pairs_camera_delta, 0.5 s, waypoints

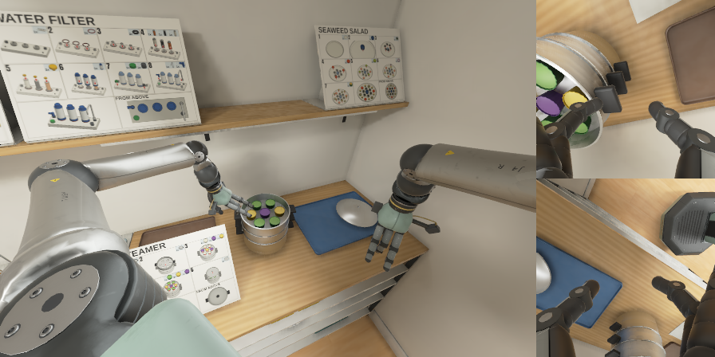R 357 194 568, -1 81 58, -54 49 -68, 62, tips 0 -41 145, 23 100 132, 0 39 146, -23 100 132. L -169 143 764, 17 71 68, -97 2 23, 54, tips 0 37 145, 23 -103 129, 0 -35 147, -23 -102 129. Base. Head 36 35. Camera 770, 0 -81 -58

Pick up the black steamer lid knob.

R: position x=+0 y=+0 z=+0 rotation rx=+0.1 ry=+0.0 rz=+0.1 thumb thumb_x=+0 thumb_y=+0 thumb_z=+0 index index_x=+0 index_y=+3 index_z=-3 ring ring_x=+0 ring_y=+3 ring_z=-3 | L: position x=-142 y=+68 z=+20 rotation rx=+2.0 ry=-21.6 rz=-8.8 thumb thumb_x=+0 thumb_y=+0 thumb_z=+0 index index_x=+0 index_y=+0 index_z=+0 middle middle_x=+0 middle_y=+0 middle_z=+0 ring ring_x=+0 ring_y=+0 ring_z=+0 | base forward=+0 left=+0 turn_left=+0.0 | head pan=-0.1 tilt=+0.0
